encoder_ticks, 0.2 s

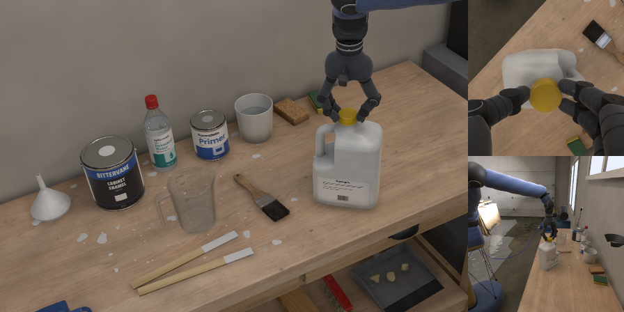R joints 0 127 -14 100 -68 33 104, 535 -779 275, 1 -1 -100, 100 -2 1, 37, tips 0 -33 176, 15 25 177, -15 29 178. Torso joints 670. Camera 279 430 1174, 33 -70 -64, -93 -35 -10
2049,3496,1889,3189,1269,2426,3226,37,0,-33,176,15,25,177,-15,29,178,670

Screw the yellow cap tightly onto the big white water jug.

2045,3497,1891,3188,1268,2428,3225,40,0,-35,176,15,28,177,-15,31,178,670
